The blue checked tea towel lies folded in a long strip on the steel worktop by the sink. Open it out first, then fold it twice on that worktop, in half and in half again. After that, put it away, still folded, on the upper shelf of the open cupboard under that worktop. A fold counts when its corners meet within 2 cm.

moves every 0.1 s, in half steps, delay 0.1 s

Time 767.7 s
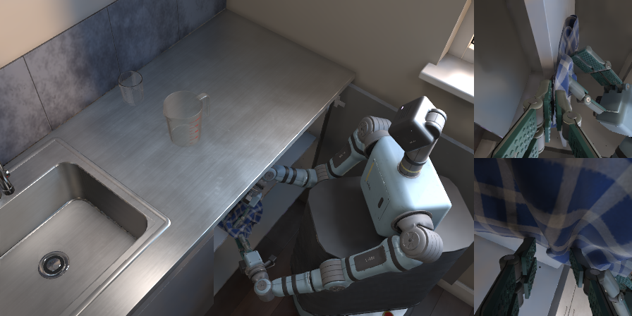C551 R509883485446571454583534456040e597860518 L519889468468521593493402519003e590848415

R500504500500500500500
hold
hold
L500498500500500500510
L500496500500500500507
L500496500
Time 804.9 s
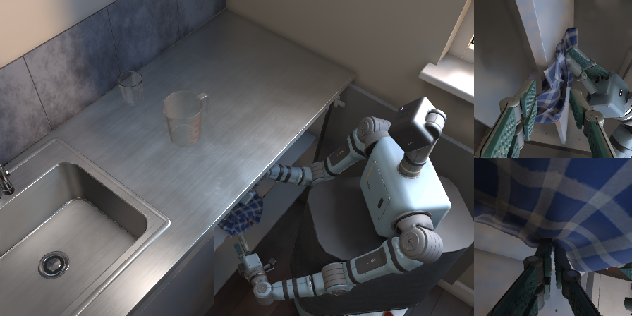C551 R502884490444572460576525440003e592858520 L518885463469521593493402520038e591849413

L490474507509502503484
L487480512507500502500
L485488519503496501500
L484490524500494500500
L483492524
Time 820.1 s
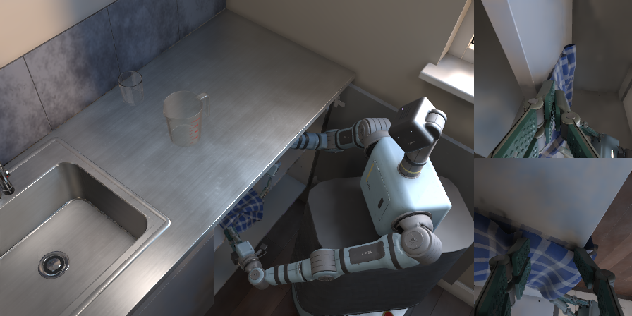C551 R533885520463584460585513450055e610853558 L509886474458521588491402519001e581838419

R497506503500504500506
R495506504499508498500
R495506504499508498503
R495506506499508498500
R495506506499508498504
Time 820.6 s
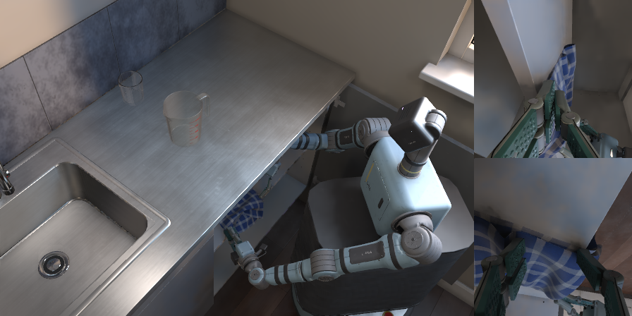C551 R532885521462584461583513446066e610853558 L509886474458521588491402519001e581838419

R494506506499508498500
R495506506499506498504
R495508506499506498500
R495506504499506498503
R495506506499506498500
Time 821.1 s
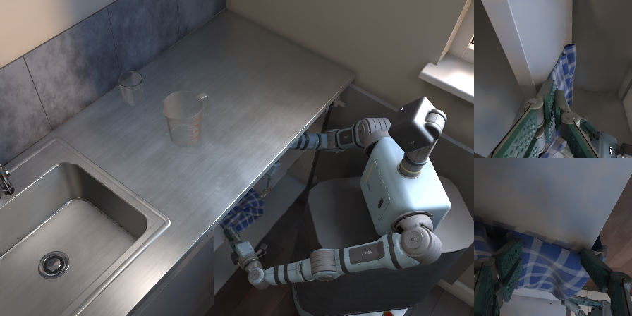C551 R531885522461584462580511441075e610853558 L509886474458521588491402519001e581838419

R495506506499506498500
R495506506499506498500
R497506503
hold
hold
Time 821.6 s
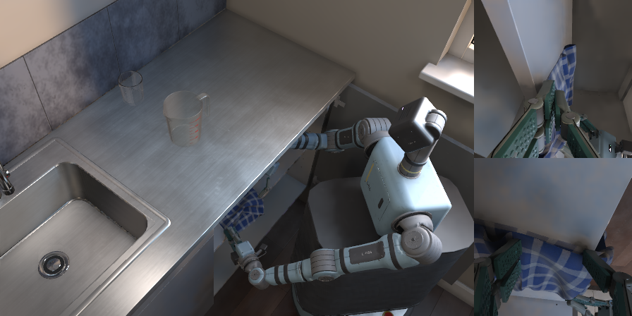C551 R530885523460584463578510438078e610853558 L509886474458521588491402519001e581838419

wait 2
R498508501500502500503
R497508503
R495508504500502500507
R495508504
R495506504499502498503
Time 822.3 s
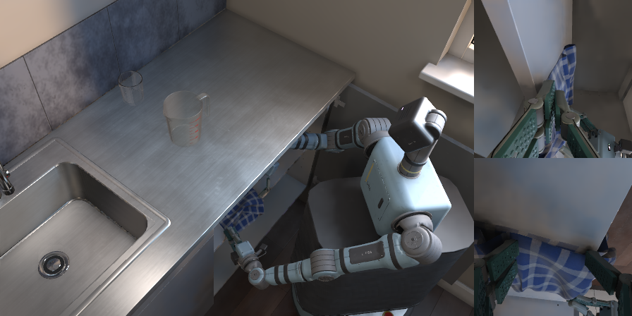C551 R530886523459584463577510437086e610853558 L509886474458521588491402519001e581838419

R495506504
R494506502
R496506501500502500497
hold
R499506503502500499508
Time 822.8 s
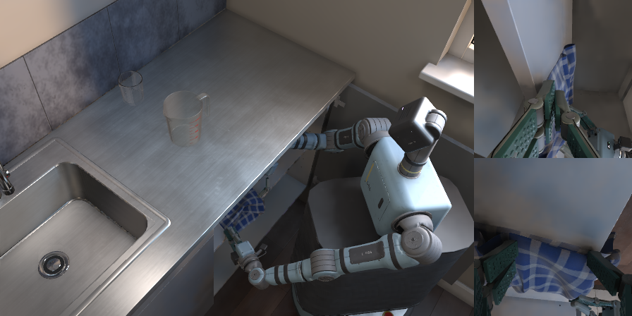C551 R529886524460584463577509436089e609853558 L509886474458521588491402519001e581838419

hold
hold
R498506501500502500490
hold
R500506500500500500510
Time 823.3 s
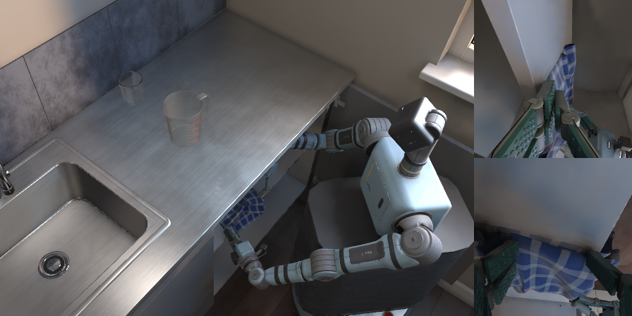C551 R529886524460584464576509436085e609853558 L509886474458521588491402519001e581838419

R500508500499500498508
hold
R501506502500500500497
hold
hold
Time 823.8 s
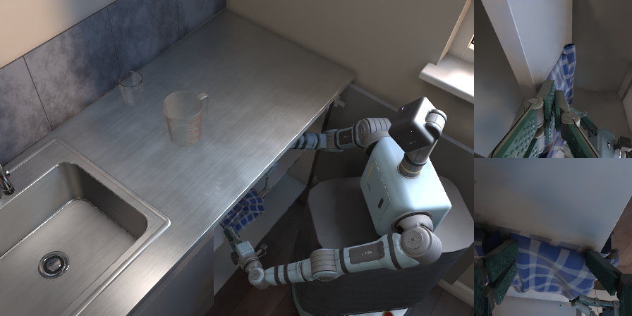C551 R529886524459584463577509436087e609853558 L509886474458521588491402519001e581838419

hold
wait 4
R498496501 Le496492499
R498490501 L500506500
R498484501
R500480500
